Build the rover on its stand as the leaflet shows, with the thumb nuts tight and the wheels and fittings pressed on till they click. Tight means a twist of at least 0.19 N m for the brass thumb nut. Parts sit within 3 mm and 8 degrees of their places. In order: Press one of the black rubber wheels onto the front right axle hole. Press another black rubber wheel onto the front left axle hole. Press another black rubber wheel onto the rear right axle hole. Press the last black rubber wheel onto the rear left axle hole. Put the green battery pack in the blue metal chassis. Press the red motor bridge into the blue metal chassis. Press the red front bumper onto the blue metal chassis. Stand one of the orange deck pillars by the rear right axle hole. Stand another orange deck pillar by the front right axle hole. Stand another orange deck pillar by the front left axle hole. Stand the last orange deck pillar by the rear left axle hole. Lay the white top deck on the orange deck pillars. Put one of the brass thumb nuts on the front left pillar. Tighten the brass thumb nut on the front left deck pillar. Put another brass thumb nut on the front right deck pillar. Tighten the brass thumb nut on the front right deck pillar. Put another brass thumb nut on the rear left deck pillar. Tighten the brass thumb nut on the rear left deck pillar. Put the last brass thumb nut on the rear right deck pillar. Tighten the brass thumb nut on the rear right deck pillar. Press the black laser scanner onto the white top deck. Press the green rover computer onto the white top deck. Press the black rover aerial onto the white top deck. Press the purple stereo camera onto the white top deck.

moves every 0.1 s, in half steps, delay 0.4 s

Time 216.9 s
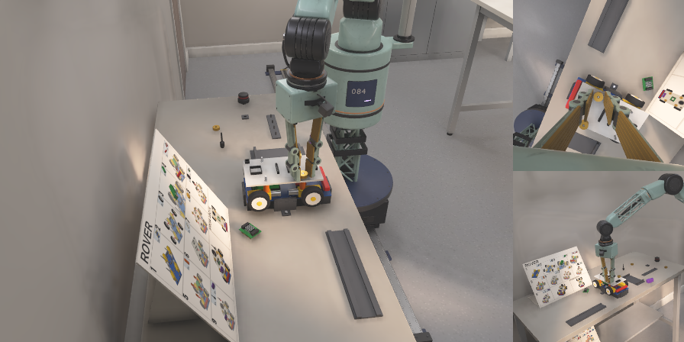C535 R524671494501600501408501460029e559535595

R500500500500506500500
R500500500500534500500
R500500500500564500500
R500500500500578500500
R501500503499582502500
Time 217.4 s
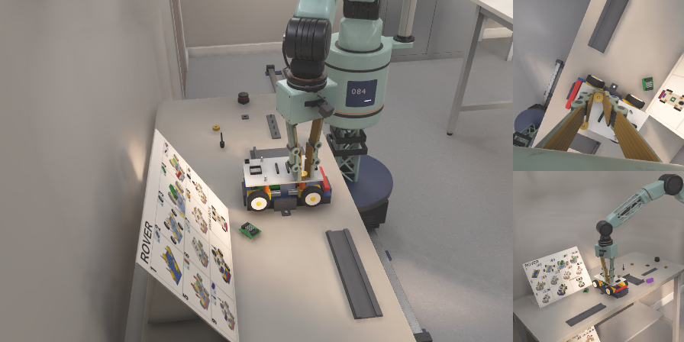C535 R524671494501600501408501460023e559536594

R501498503499580502500
R501498503500580500500
R500498500500580500500
R500498500500582500500
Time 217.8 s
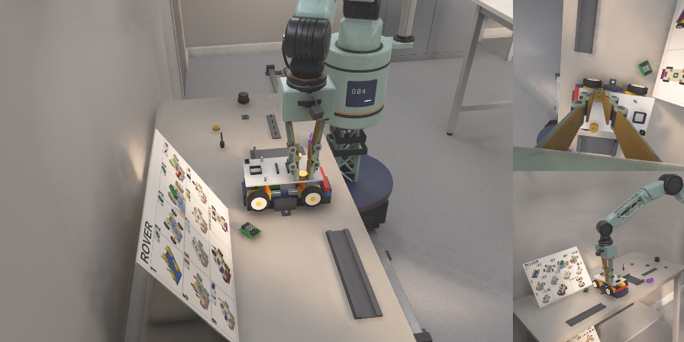C535 R524671494501600501400501498023e559536594

R500498500500580500500
R500498500500580500500
R500498500500580500500
R500498500500580500500
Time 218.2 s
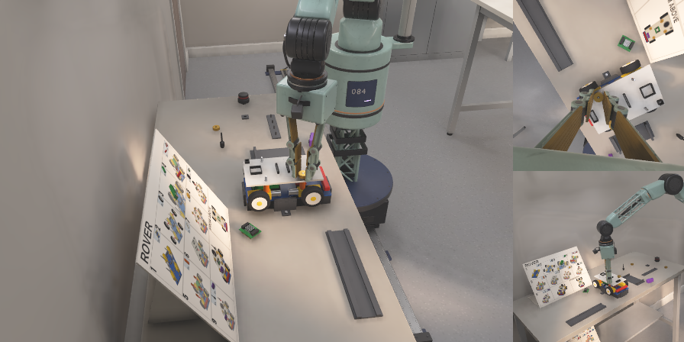C535 R525671494501600500417501556023e559535595

R500498500500582500500
R500498500500580500500
R500498500500580500500
R500498500500582500500
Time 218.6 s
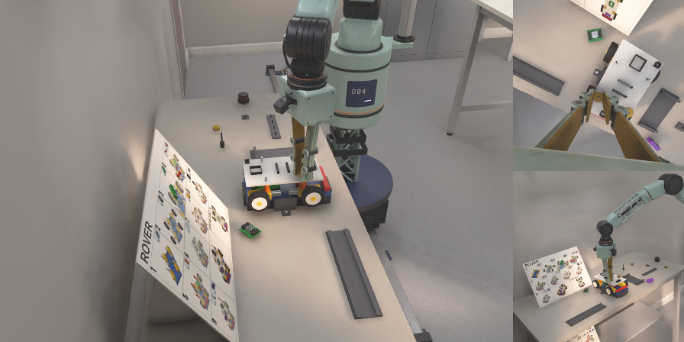C535 R525671494500600499456501590023e559535594

R500498500500582500500
R500498500500582500500
R500498500499582502500
R500498500499582502500
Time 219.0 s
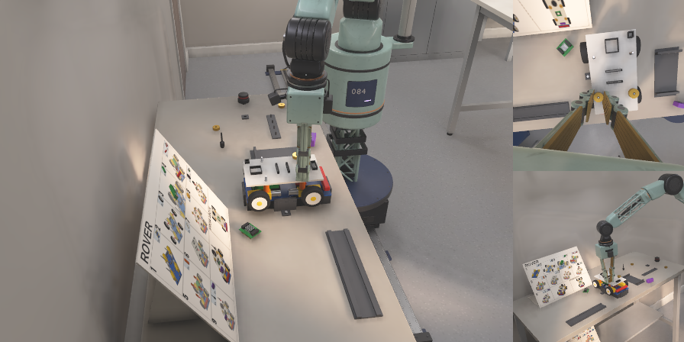C535 R525671494500600499522501597023e559535594

R502498501500582500500
R500500500501570498500
R500500500500550500500
R500500500500530500500
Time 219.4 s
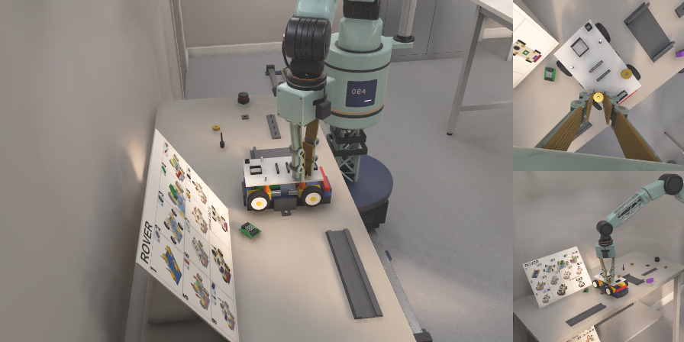C535 R525671494499600499574501567024e559535594

hold
hold
R502500501500500500514
R500500500500500500506
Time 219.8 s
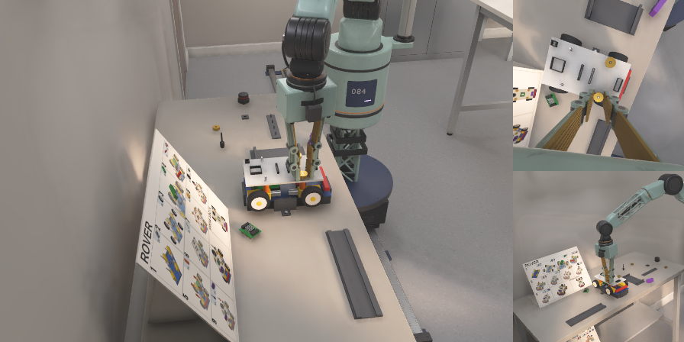C535 R525671494499600500597501524024e559536594

hold
hold
hold
hold
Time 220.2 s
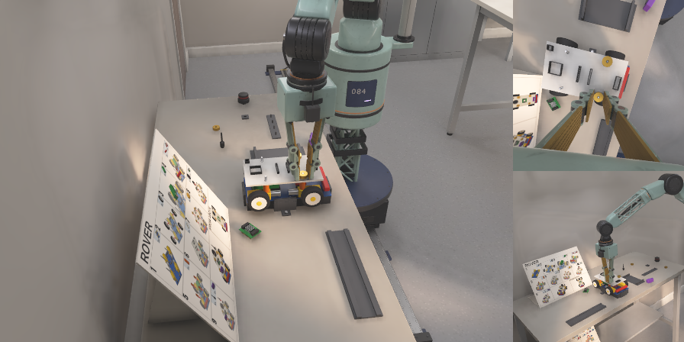C535 R525671494499600500598501518023e559535594

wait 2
R499472502500498500500
R492448510500492500504
R475448540500470500500
R455472571500446500500
R443490588501434498500
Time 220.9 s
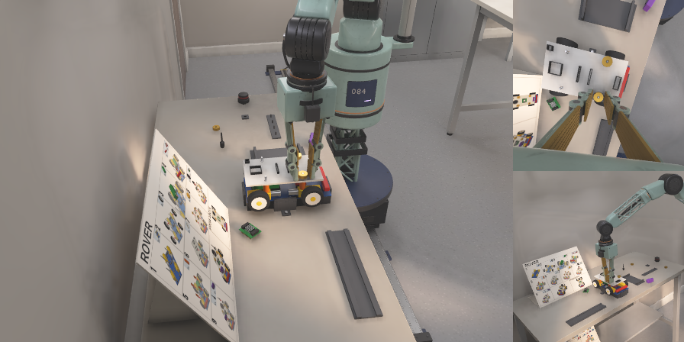C535 R525671494499600500598501518030e559535594

R443496592501430498500
R441506591503430499500
R442506594504428501500
R441510591504428501500
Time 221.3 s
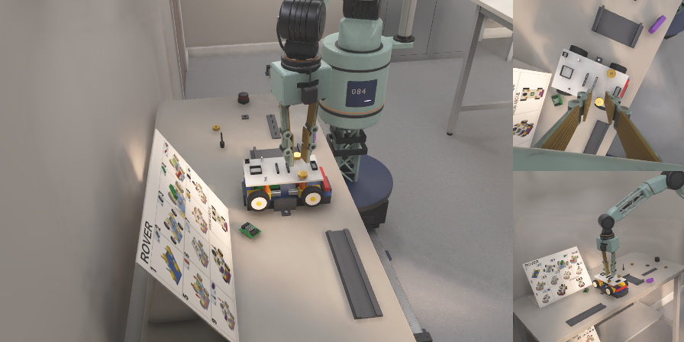C535 R520663502498600499592502539034e557527602

R442514589504430501505
R441516587502432501500
R441516585502434501503
R441518585504432501500
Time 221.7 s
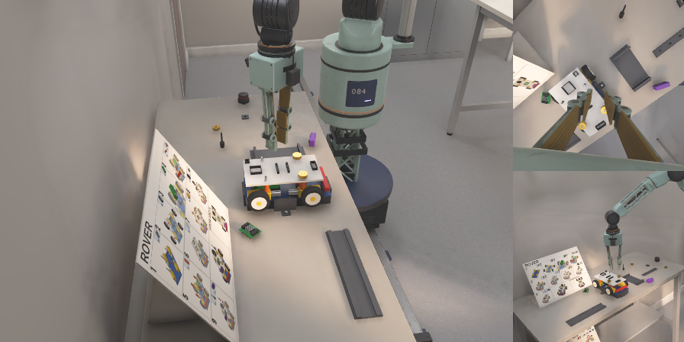C535 R507663521500600498560502580034e551518614

R441520585504432501500
R443520586504434501500
R443522586504434501500
R447524587504432501500
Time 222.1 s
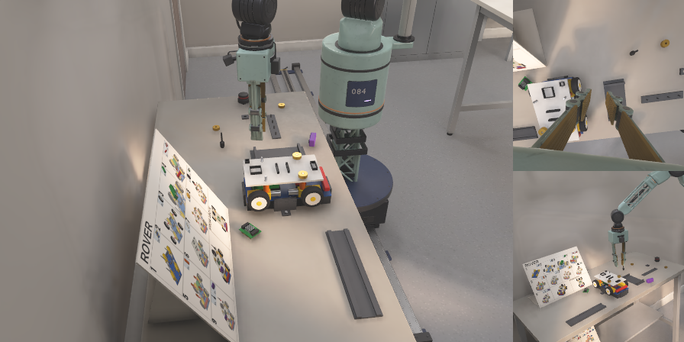C535 R495666540500600497513503599039e544513623

R450526586502434501503
R449528588502434501500
R447532587503434503500
R447538587503432503500
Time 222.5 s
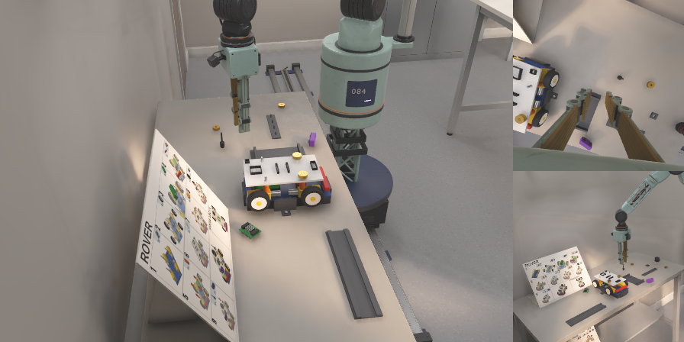C535 R482671559501600498463502593037e536510632

R446542585501432503500
R450540578502440501500
R460532562504452501500
R475522540503468503505
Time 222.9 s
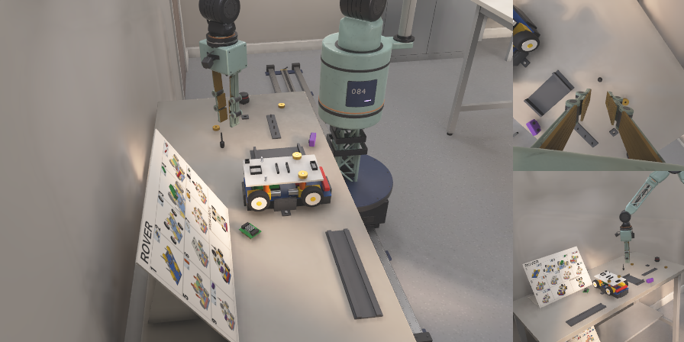C535 R471677577502600499423502564040e528509640

R489510517
R497500503
hold
R500500500502500501496
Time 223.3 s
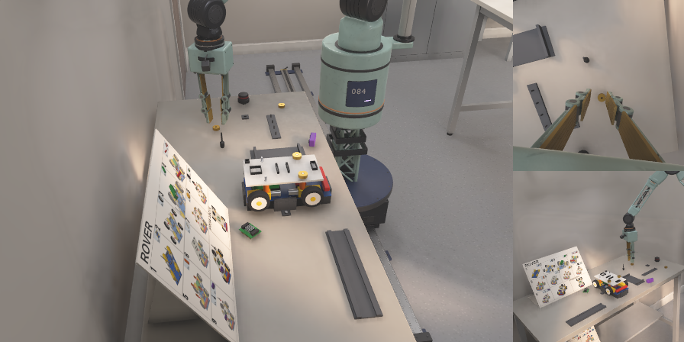C535 R461685593502600499403502524040e518512646

hold
hold
R501498498
hold
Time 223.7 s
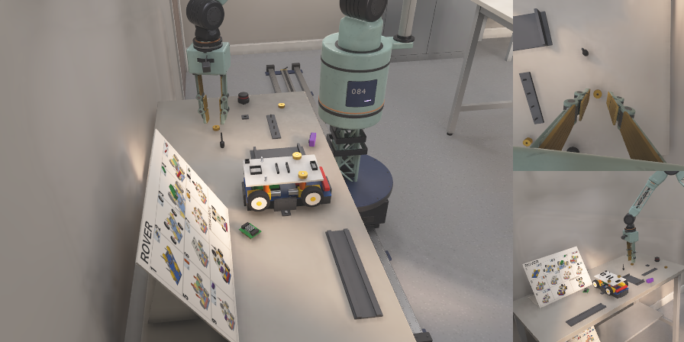C535 R459686596501600500402501518045e517512646

hold
R502512501500492500500
R506526502500484500500
R504534501500488500500
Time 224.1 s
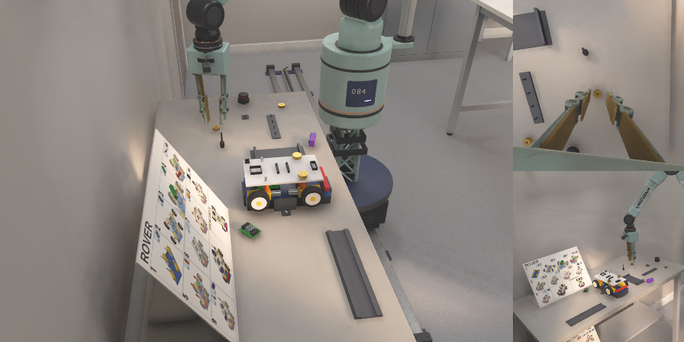C535 R459686596501600500402501518041e517512646

R502530501500494500500
R499520502
hold
hold
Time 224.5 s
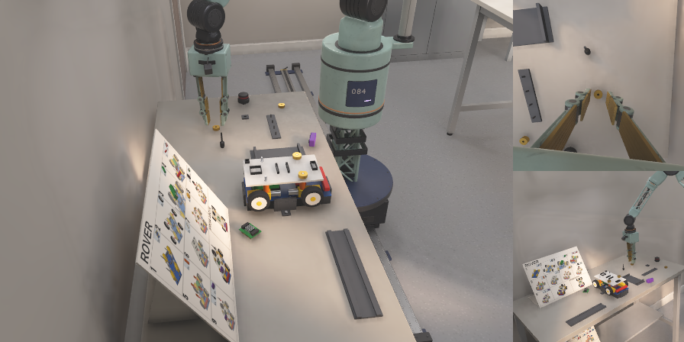C535 R460689596501600500401501512041e516513645

R500498500500502500470
hold
R500500500500500500500
hold
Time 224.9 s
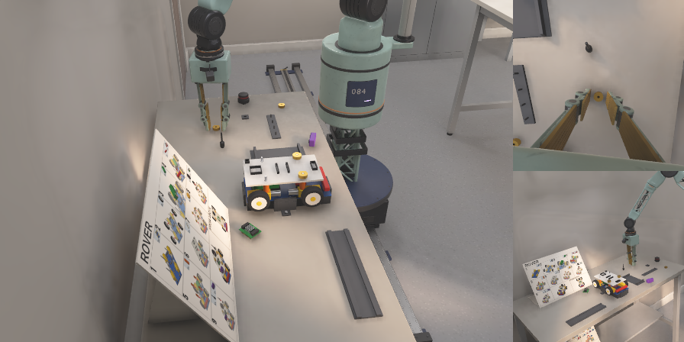C535 R460693596501600500400501509041e515516643

hold
hold
hold
hold
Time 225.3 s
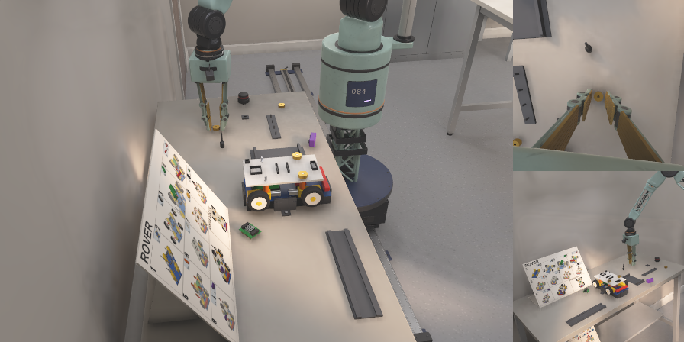C535 R460693596501600500401501510028e515516643

R500478500
R502460501
R501466503
R500490500
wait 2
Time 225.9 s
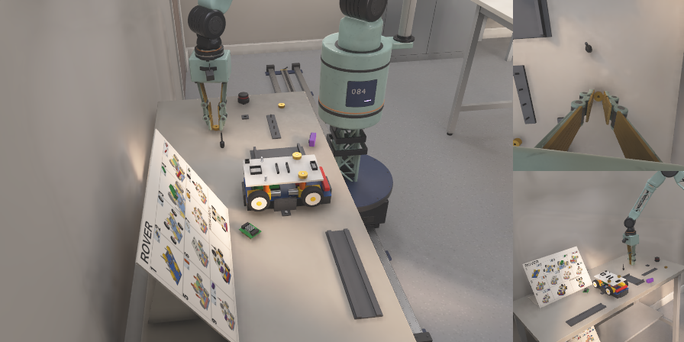C535 R460692596501600500400501510023e515515644

R506490483500486500500
R517478464500468500500
R527464444500452500500
R534460431500442500500
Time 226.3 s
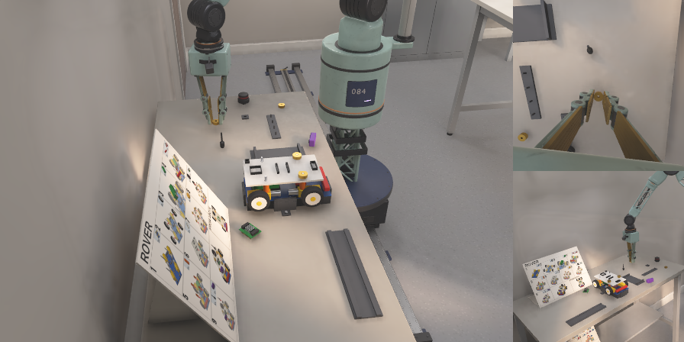C535 R460687596501600500401501510023e517512646

R538460425500436500500
R540464421500434500500
R537470422499432497500
R535474421499432497500
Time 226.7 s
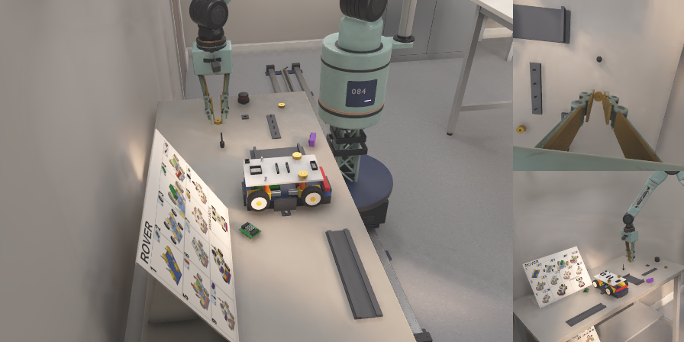C535 R462684591501600501400501494023e521511643

R536478419497432497500
R538480420496434499500
R535484421498434499500
R536484419498432499500
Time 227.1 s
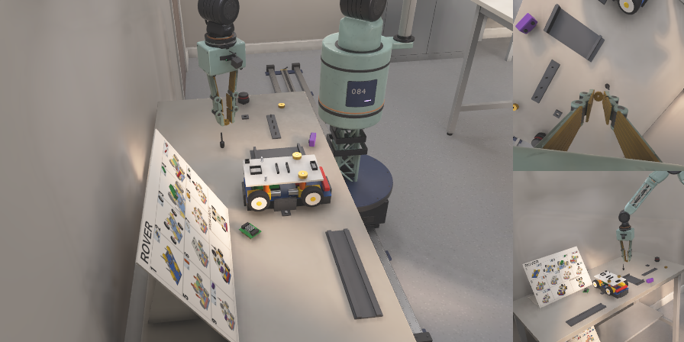C535 R471675573500600502418501443023e529510637

R538484420498432499500
R536484424496432499500
R536486424496432499500
R534486423496434499500
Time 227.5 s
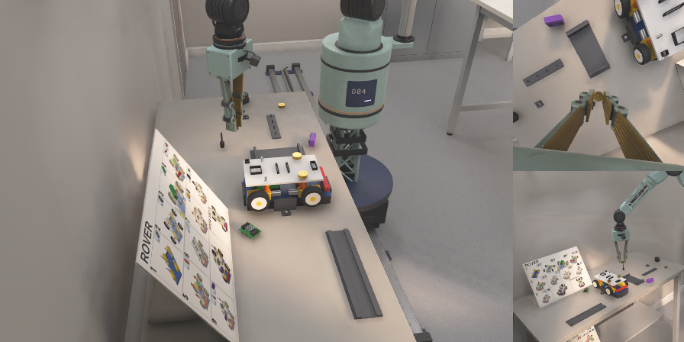C535 R479671556500600502456502410023e534513629

R534486419498434499500
R532488418498432499500
R533492422498434499500
R532492431496442499500
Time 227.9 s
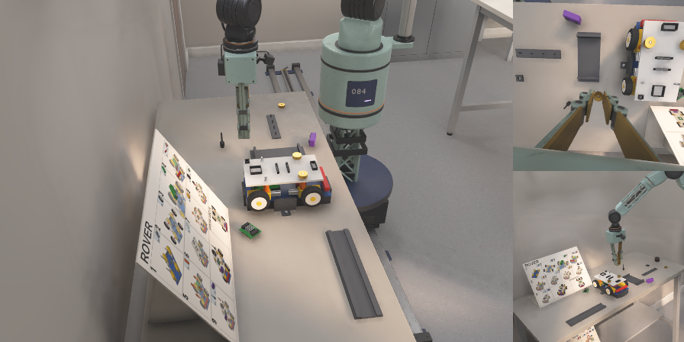C535 R487667539499600502506502400023e539517621

R524502447496456499500
R517510466498470499500
R509512482498486499500
hold
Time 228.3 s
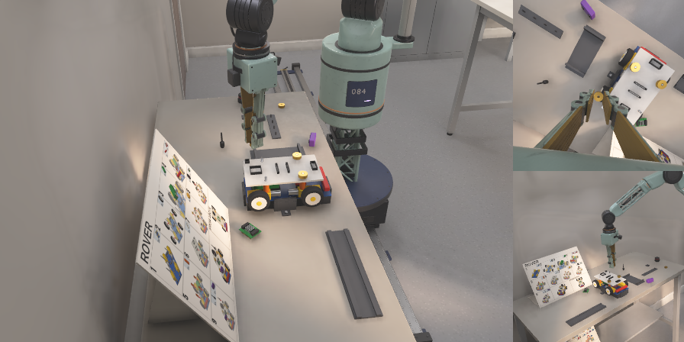C535 R494664522499600503553503415023e543523612

hold
R499500502498500499500
hold
hold
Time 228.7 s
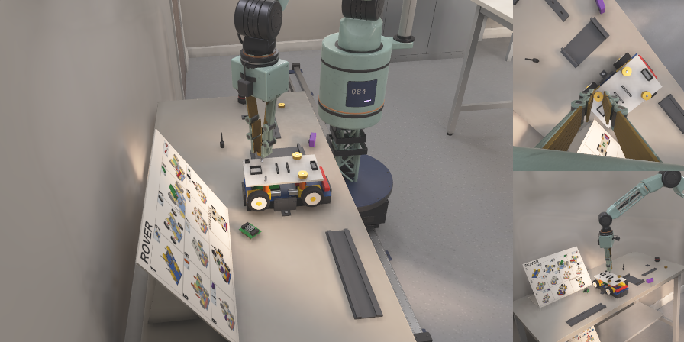C535 R498666514499600502572502430023e545527607

R501502498
R501506496
R501512496
R501514498
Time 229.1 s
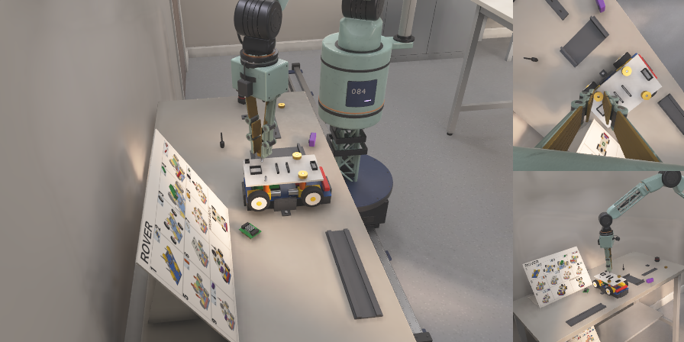C535 R498666514499600501572501430023e545527607

hold
R500504500
hold
hold
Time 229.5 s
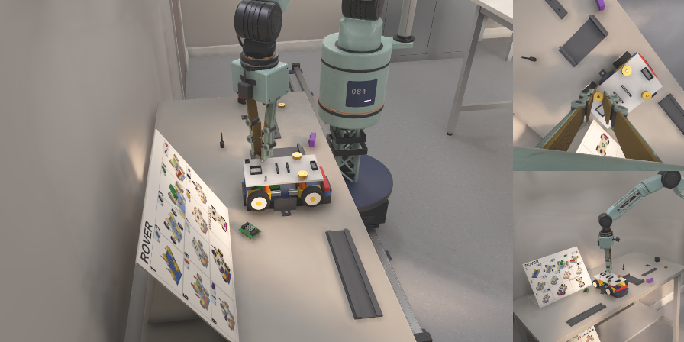C535 R499667513499600501572501430023e545528606

R500506500
R502512501500506500500
R502510501500534500500
R502504501500566500500
R502504501500580500500
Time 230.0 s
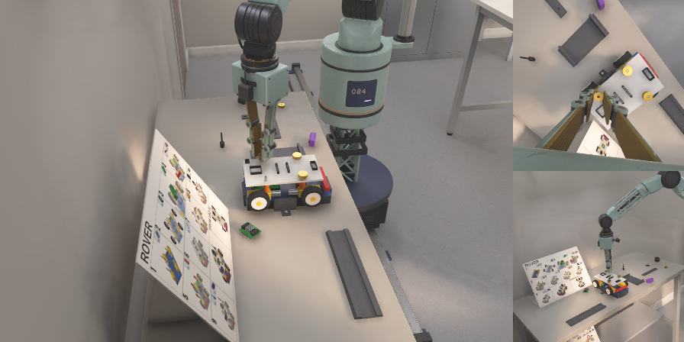C535 R499668513499600501572501430023e545528606

R502504501500582500500
R502504501500584500500
R502504501500584500500
R502504501500584500500
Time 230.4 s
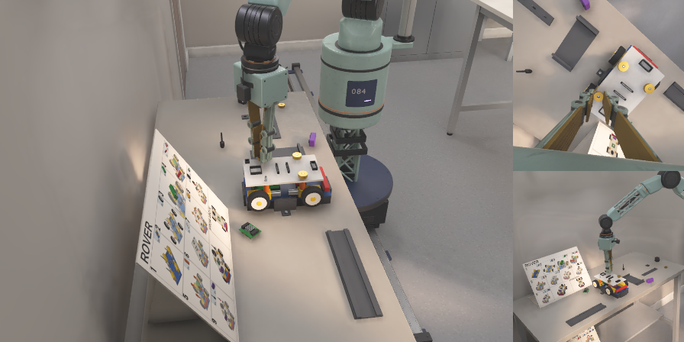C535 R499669513499600501559501419023e545528606

R503504499500584500500
R503504499498582499500
R503504499498582499500
R503504499500584500500
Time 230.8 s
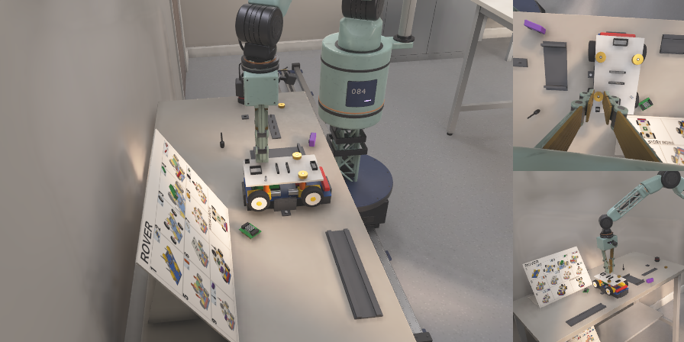C535 R499669513500600501493501400023e545528606

R503504499501584498500
R503504499499584497500
R500504500498584499500
R500504500500582500500
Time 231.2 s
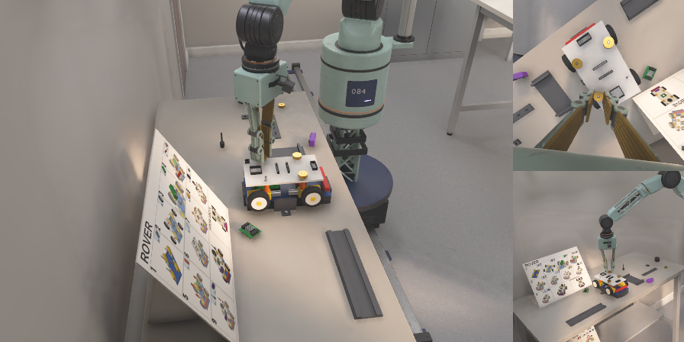C535 R499669513500600501442500418023e545528606

R502504501500582500500
R502504501500584500500
R503504499500584500500
R503504499501584498500
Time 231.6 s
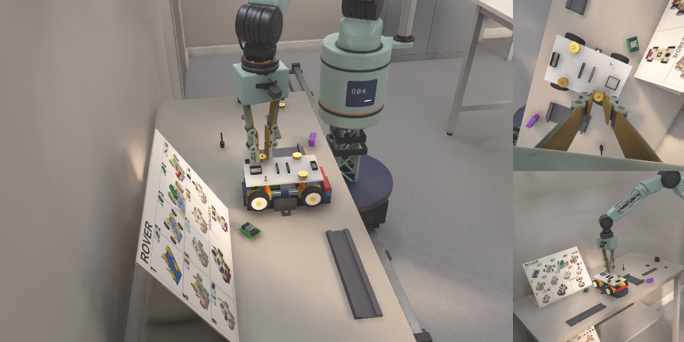C535 R499669513501600500403501475023e545528606

R502504501498584499500
R502504501498584499500
R500504500501582498500
R500504500501582498500
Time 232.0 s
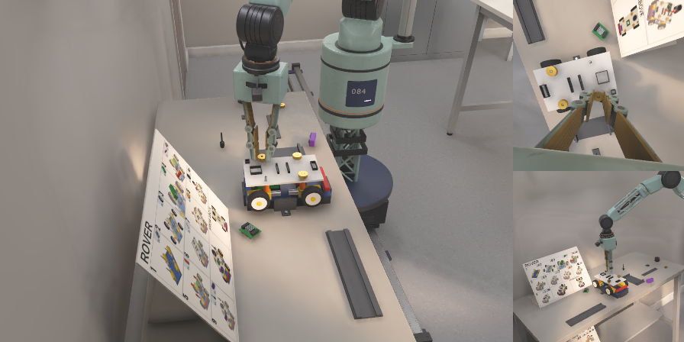C535 R499670513500600500406500535023e545528606

R500504500500584500500
R501504498500584500500
R501504498501582498500
R501504498498582499500
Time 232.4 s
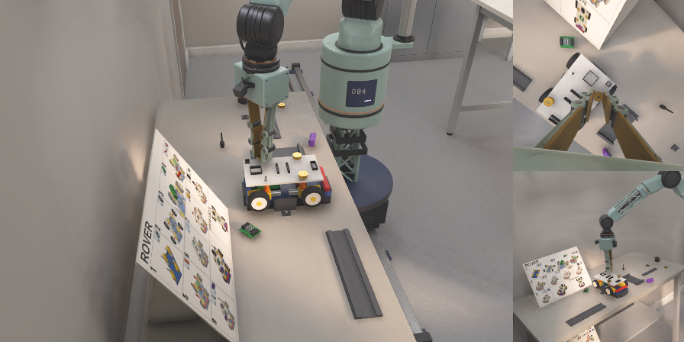C535 R499670514500600499445501583023e545528606

R501504498497584501500
R501504498500584500500
R501504498501582498500
R501504498498582499500
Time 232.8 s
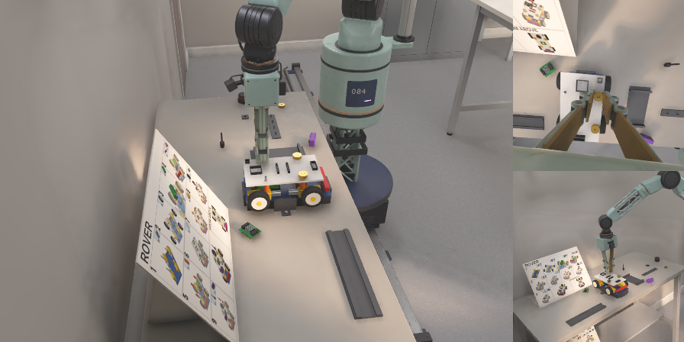C535 R499670513500600500503500600023e545529606

R501504498497584501500
R501504498500584500500
R501504498500582500500
R501504498498582499500
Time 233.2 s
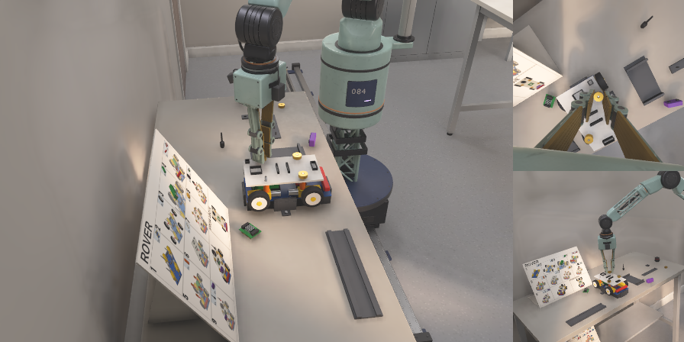C535 R499670513499600500561500579023e545529606

R501504498498584499500
R500504500500570500500
R500504500500546500514
R500504500500524500506
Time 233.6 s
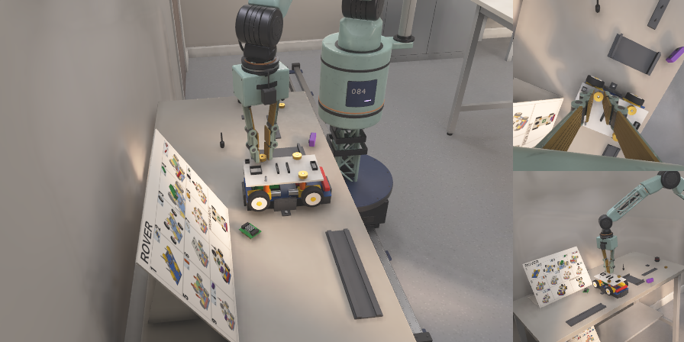C535 R499670513499600500596501529023e545529606

hold
hold
hold
R500498500500478500500
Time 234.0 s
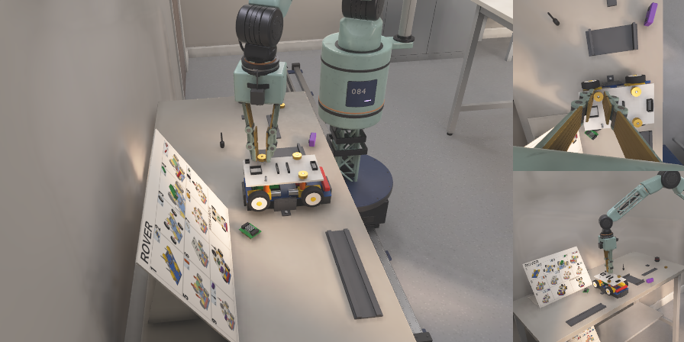C535 R499670513499600500598501480023e545528606

R500496500500446500500
R501494498500424500500
R501496498500418500500
R500498500500418500500
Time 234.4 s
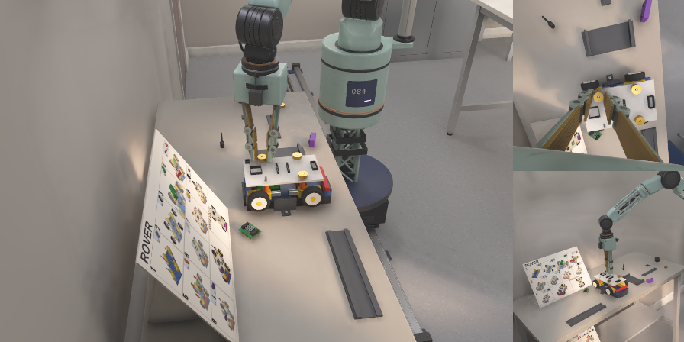C535 R499670513499600500597501476029e545529606

R500498500500420500500
R500498500500420500500
R500500500500418500500
R500500500500418500500
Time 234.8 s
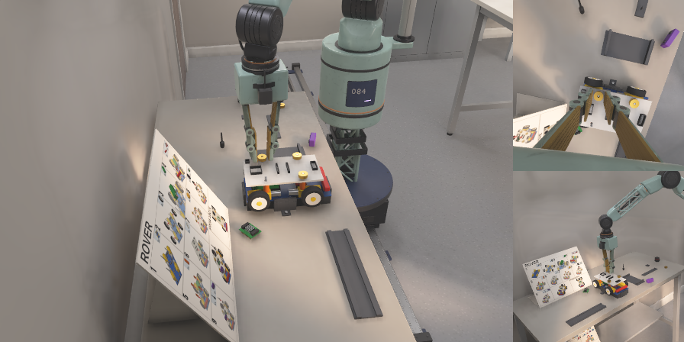C535 R499669513499600500599501517029e545528606

R500500500500420500500
R500500500500420500500
R500500500502418501500
R500500500502418501500
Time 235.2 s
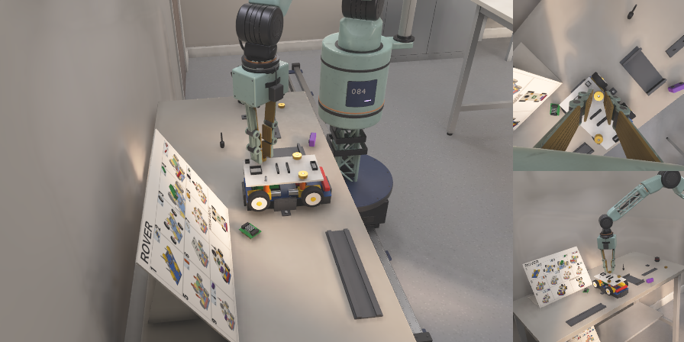C535 R499669513499600499565501576029e545528606

R500500500500420500500
R499500502500418500500
R499498502500420500500
R500500500500420500500
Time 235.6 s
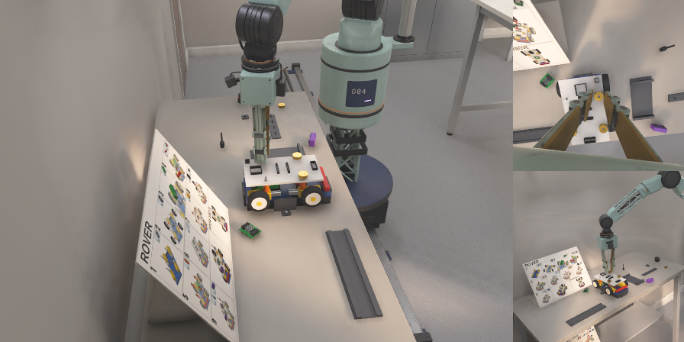C535 R499669513500600499510501599029e545528606

R500500500500420500500
R500500500500418500500
R500500500502418501500
R500500500502418501500
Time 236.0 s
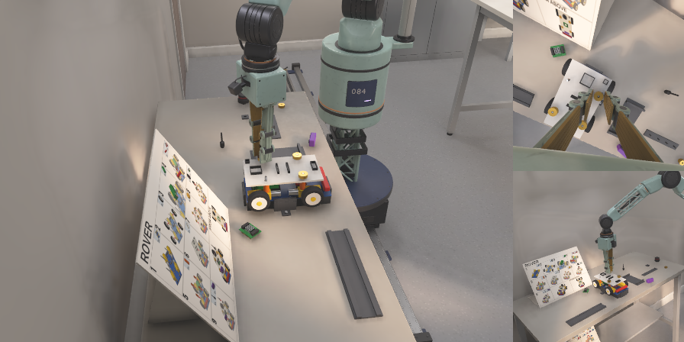C535 R499669513500600499452501587029e545528606

R500502500500420500500
R500500500500420500500
R500500500500420500500
R500500500500418500500
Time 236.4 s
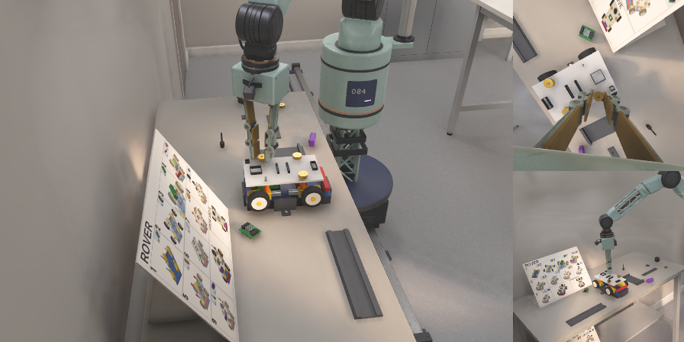C535 R498669513501600500410501544029e545528606

R499500502500420500500
R500498500500420500500
R500500500500418500500
R500500500500418500500
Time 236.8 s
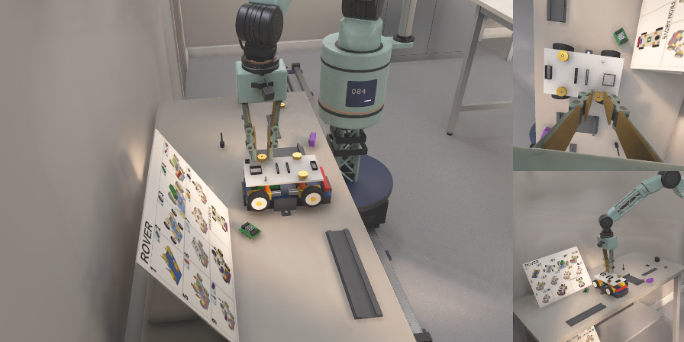C535 R499669513501600500401501485029e545528606

R500502500500420500500
R500500500500420500500
R500500500500420500500
R500500500500418500500
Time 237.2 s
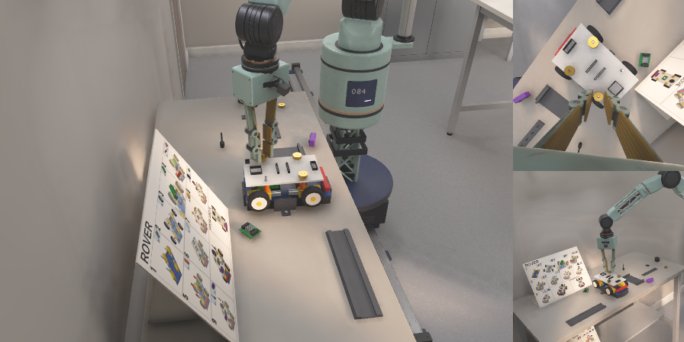C535 R499669513500600501428501431029e545528606

R500500500500418500500
R500500500500418500500
R500500500500420500500
R500500500500420500500
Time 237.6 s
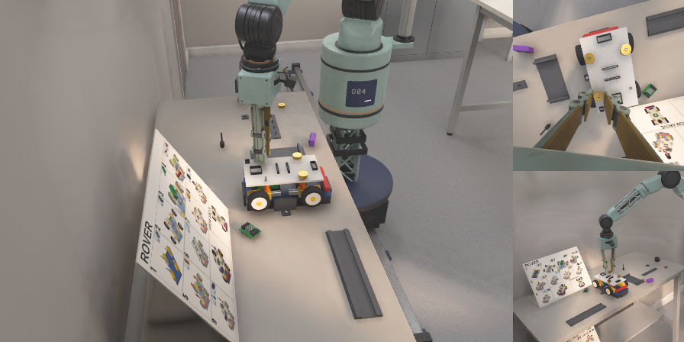C535 R499669513500600501480501402029e545528606

R500500500500422500500
R500500500500446500500
R501500498500478500500
hold
